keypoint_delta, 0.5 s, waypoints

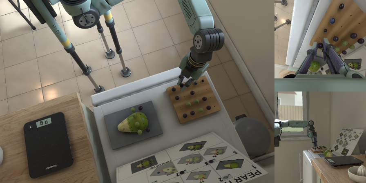R 140 768 293, -17 97 -19, 74 0 -67, 16. Base. Camera 1699, -6 94 32, 100 6 0

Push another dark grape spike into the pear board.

R456465504481478436478474447 B500500500
